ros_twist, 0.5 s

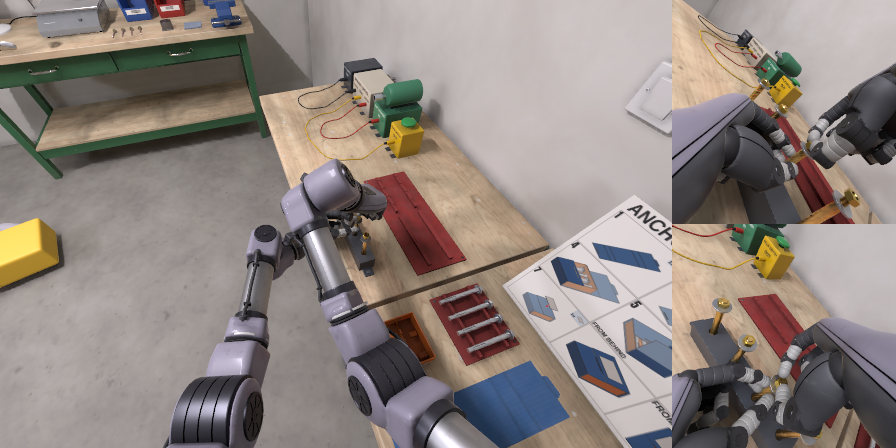R 658 -195 899, 0 1 -100, 49 -87 -1, 2, tips 16 34 108, 22 56 110, 5 45 63, -12 43 56, -28 40 51. L 663 -182 871, -24 -96 -16, -97 25 0, 5, tips 15 -37 124, 21 -57 125, 5 -56 124, -12 -41 61, -27 -39 55. Base. Head -16 52. Camera 233 -20 1457, 60 -17 -78, -27 -96 0

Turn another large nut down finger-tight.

right_twist: {linear: {x: -0.001, y: 0.004, z: 0.000}, angular: {x: -0.02, y: 0.00, z: -1.12}}
right_gripper: {position: 0.000}
right_thumb: {thumb_x: 0.000, thumb_y: 0.000, thumb_z: 0.000}
right_index: {index_x: 0.000, index_y: 0.000, index_z: 0.000}
right_middle: {middle_x: 0.000, middle_y: 0.000, middle_z: 0.000}
right_ring: {ring_x: 0.000, ring_y: 0.000, ring_z: 0.000}
right_little: {little_x: 0.000, little_y: 0.000, little_z: 0.000}
left_twist: {linear: {x: 0.000, y: 0.000, z: 0.000}, angular: {x: 0.00, y: 0.00, z: 0.00}}
left_gripper: {position: 0.000}
left_thumb: {thumb_x: -0.001, thumb_y: -0.004, thumb_z: 0.000}
left_index: {index_x: 0.000, index_y: 0.004, index_z: -0.002}
left_middle: {middle_x: 0.000, middle_y: 0.001, middle_z: 0.002}
left_ring: {ring_x: 0.000, ring_y: 0.000, ring_z: 0.000}
left_little: {little_x: 0.000, little_y: 0.000, little_z: 0.000}
cmd_vel: {linear: {x: 0.000, y: 0.000}, angular: {z: 0.000}}
head: {pan: 0.00, tilt: 0.00}
